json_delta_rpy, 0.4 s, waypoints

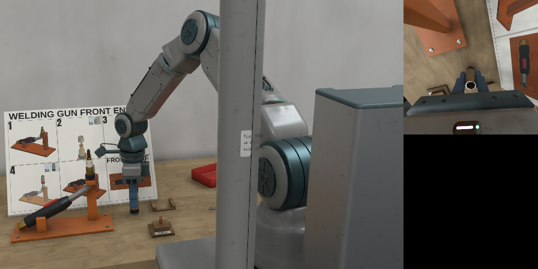R 591 212 840, 0 0 -100, 98 -19 0, 24. Base. Camera -571 330 1373, 93 -25 -28, -26 -97 1

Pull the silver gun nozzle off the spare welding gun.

{"arm": {"position": {"x": 0.1, "y": -0.2, "z": -1.1}, "rotation": {"roll": 0.0, "pitch": 0.1, "yaw": 0.0}, "grip": 0.39}, "base": {"forward": -0.1, "left": 0.0, "turn_left": 0.0}}
